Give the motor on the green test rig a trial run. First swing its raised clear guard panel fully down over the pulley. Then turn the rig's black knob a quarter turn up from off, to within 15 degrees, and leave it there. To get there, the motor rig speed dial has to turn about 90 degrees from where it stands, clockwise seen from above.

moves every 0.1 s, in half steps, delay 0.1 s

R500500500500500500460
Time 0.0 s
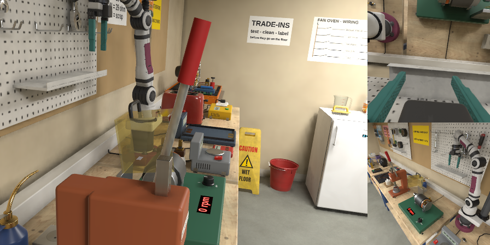C513 R431510532500600500483500402080

R517498486494502498500
R543496463487504494500
R564492444478506489500
R577488431470508486500
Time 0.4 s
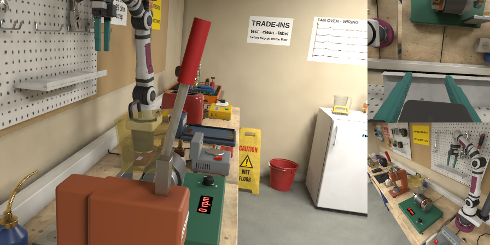C513 R439509525503600491480492402043

R581486427467510483500
R578486424467510481500
R570488423467508478500
R562490424468510476500
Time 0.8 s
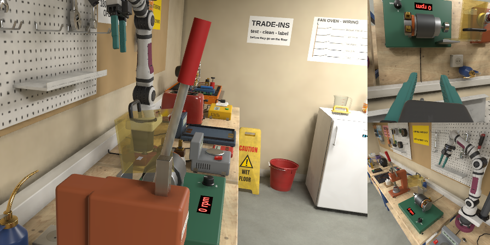C513 R456506509515593468470473408040

R555494426468510476500
R548500426469510475500
R541504428470512473500
R535508428470512473500
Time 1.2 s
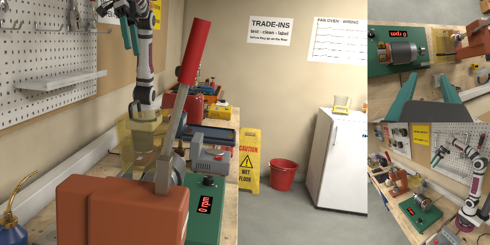C513 R466506493527581447457461418040

R530512432473514473500
R525516435475514474500
R521518440475516474500
R517518444475518474500
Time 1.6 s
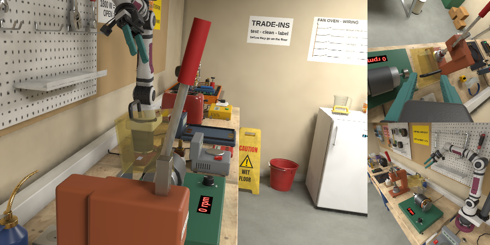C513 R473510478535563431441457431040

R515518450476520475500
R514518455478524477500
R510518462481526476500
R508518468482528478500
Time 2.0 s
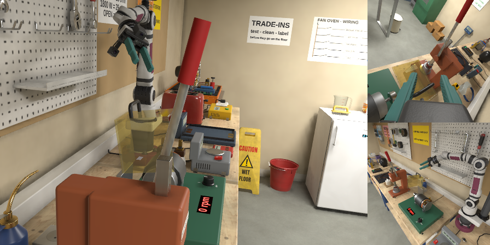C513 R476514468532545416423460450040

R504518473487532481500
R502516478490534484500
R500518487494534485500
R498522493500534487500
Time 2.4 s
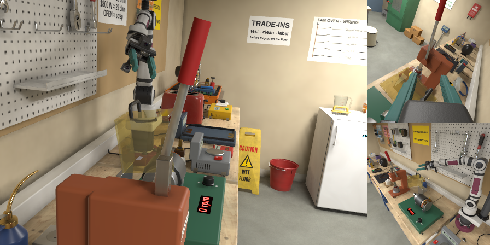C513 R477518463515534407409468473040

R497518495503534487500
R496520499509534489500
R495526503514532489500
R495530506517530488500
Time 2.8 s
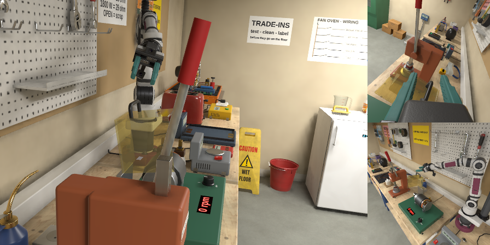C513 R476523463495540408403478496040

R495528506519528490500
R495528506520526491500
R495528506520522491500
R496524505518518491500
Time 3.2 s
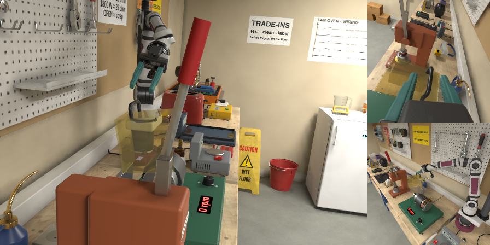C513 R475529465481554418402485513040

R496516502511512496500
hold
R500500500
hold
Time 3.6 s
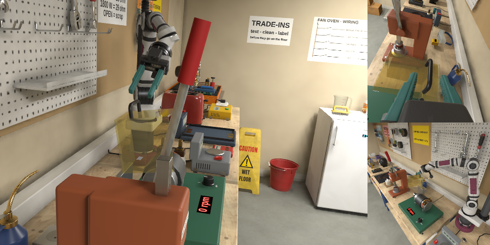C513 R474531465478558422403486517040

R500500500500500500488
R496506492
R492514481
R489522473
R487526466
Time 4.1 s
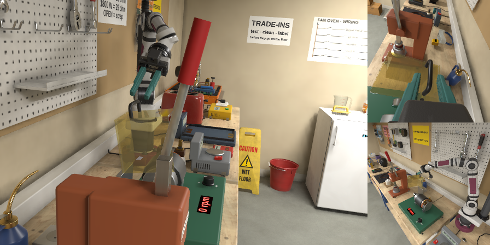C513 R473533462478558422403486517028

R487524466
R490520471
R494512482
R498506493
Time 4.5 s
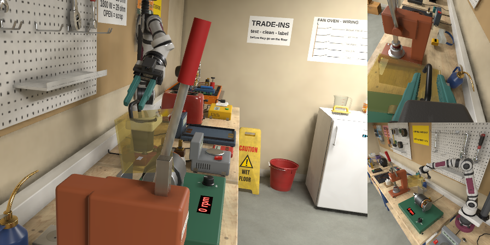C513 R471538455478558422403486517028

hold
R500500500500500500472
hold
hold
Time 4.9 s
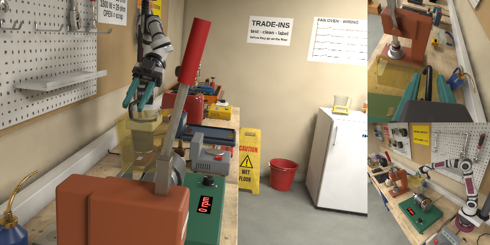C513 R470538455478558422403486517017

hold
hold
R511500499
R529502496
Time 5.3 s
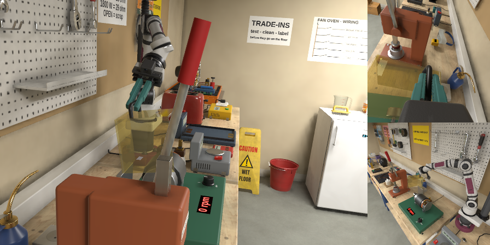C513 R471538455477558422403485518010

R550508492500498503500
R563514489500498503500
R569524489503498503500
R574532488502498504500
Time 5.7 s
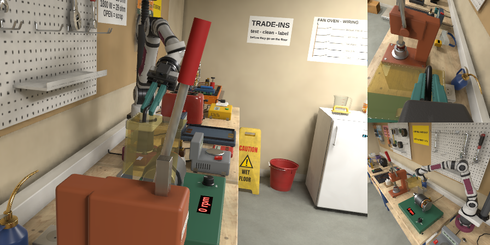C513 R484541452475558422403481518010

R574542488502498504500
R571548489500500503500
R566556489500500503500
R559562491500500503500
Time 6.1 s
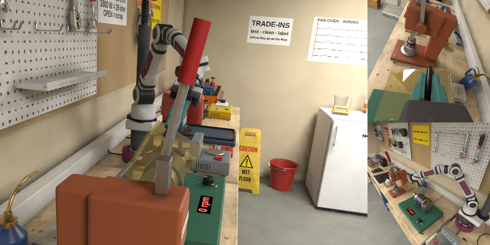C513 R499552450472557423404476517010

R550568492499500504500
R545572493499500504500
R535576495500500503500
R528580497500502503500
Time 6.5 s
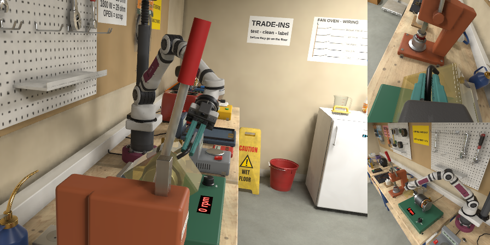C513 R509568448470556423405471516010

R520582498501502506500
R510580500
R502572501499502502500
R499562502500502503500
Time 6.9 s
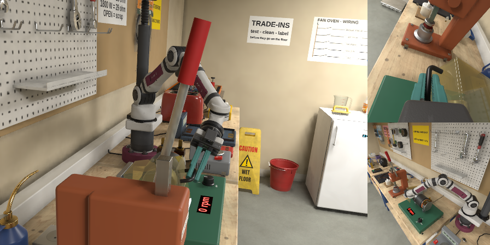C513 R512585448468556423407467515010

R496548502500502503500
R496534502
R499522502
hold
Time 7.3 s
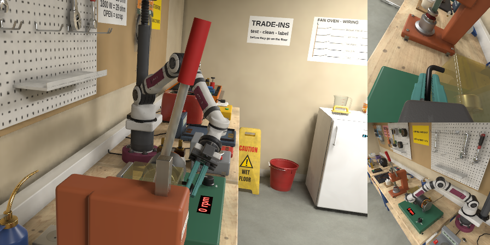C513 R510592448467556424407465515010

R502510501498502499500
hold
R502510501500502500514
R502510501500502500511
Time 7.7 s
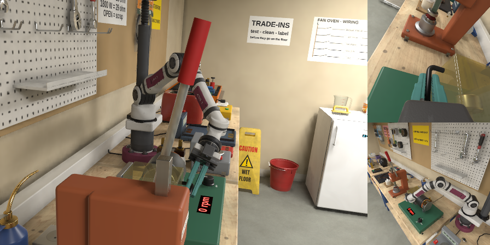C513 R510592448467555423407465515010

hold
R497502500
hold
R504492511
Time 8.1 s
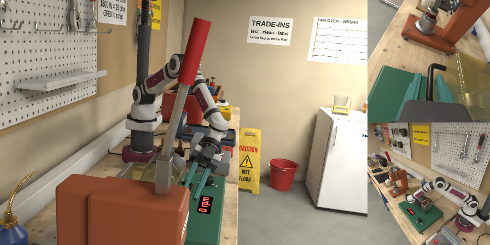C513 R511593448466555424408465516024

R513480531501500498500
R522474549509500495500
R525474561522502489500
R525476570529502487500
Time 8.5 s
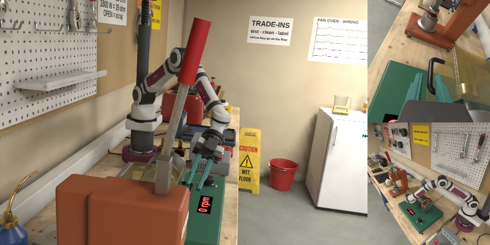C513 R515588458469562428406468514021

R528482577531500487539
R526484578534500487500
R524488581534500487500
R523494583533500485500
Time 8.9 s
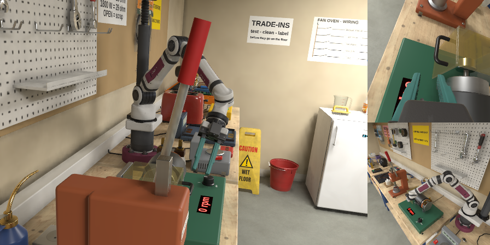C513 R520585475476580445403475507043

R524498584533500485500
R524504584534500487500
R523510586534500487500
R521518585534502487500
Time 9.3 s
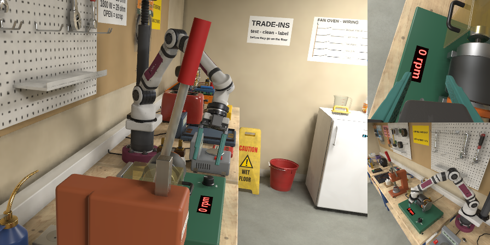C513 R525585493485592465401484502060

R521528582535502485500
R519536575534500484500
R517546571533500485500
R514548555529500487500
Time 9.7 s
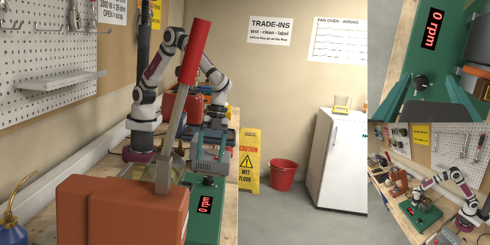C513 R529593510494599488400494500060

R511544540524500489500
R507530523516500493500
R502512510
hold
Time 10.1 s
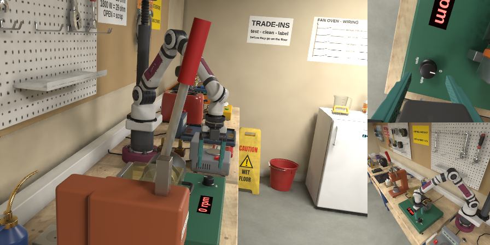C513 R531600516499600499400499500060

R500500500501500498500
hold
R500500500500500500494
R500510500
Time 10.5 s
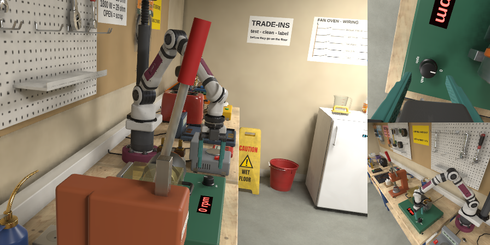C513 R531600516500600500400500500060

R502526501
R500540503
R500548503
R502546501
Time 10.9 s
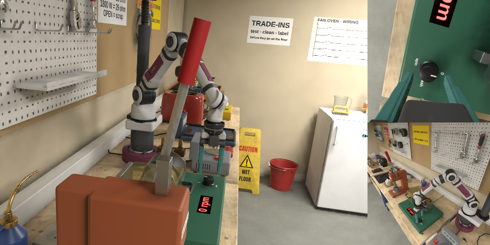C513 R531608516500600500400500500054

R500538500
R499524502
hold
hold
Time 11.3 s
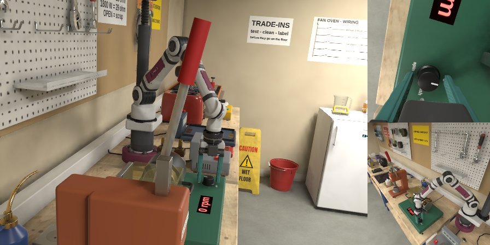C513 R531614517500600500400500500054

R501498498500500500460
R501500498500500500460
R500500500500500500460
R500500500500500500460
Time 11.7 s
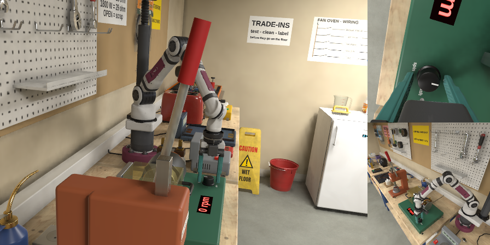C513 R531613516500600500400500500038

R500500500500500500462
hold
hold
R500500500500516500500
R500500500500540500500
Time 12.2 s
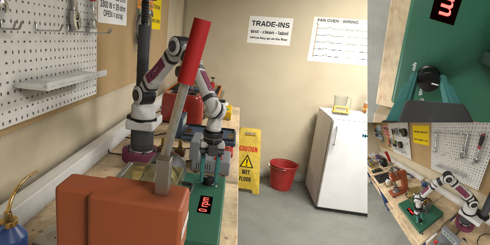C513 R531613516500600500400500505037

R500500500500566500500
R500500500500586500500
R500500500500598500500
R498500499500604500500
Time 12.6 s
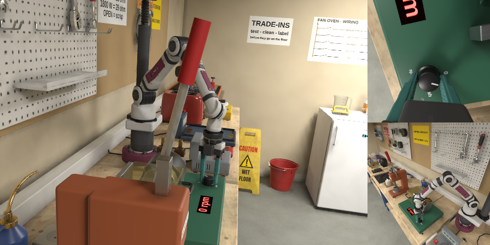C513 R531613516500600500421500562037

R498500499500602500500
R498500499500598500500
R498500499500584500500
R498500499500564500500
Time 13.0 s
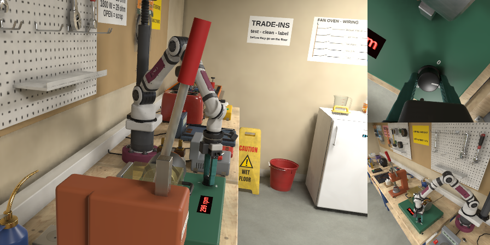C513 R531613516500600500482500598037

R500500500500538500500
R499500502500516500500
hold
hold
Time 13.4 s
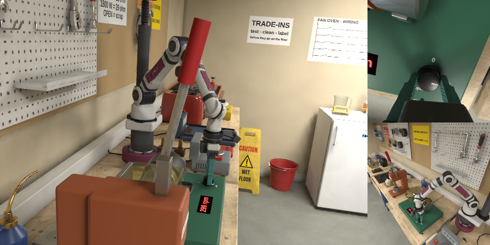C513 R531613516500600500500500600037

R499500502500498500518
hold
hold
R500500500500500500500
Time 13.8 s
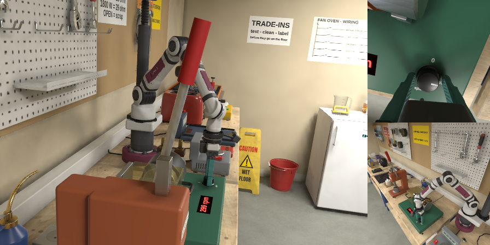C513 R531613517500600500500500600055

hold
R501478498
R501444498
R506418499
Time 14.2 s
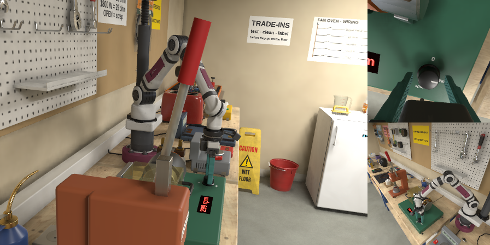C513 R531608516500600500500500600055

R513404497
R518406497
R523416498
R518442497
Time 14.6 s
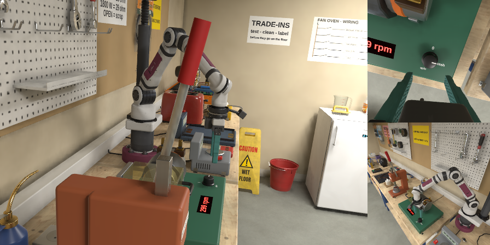C513 R535588516500600500500500600055

hold
R503496500
hold
R500500500
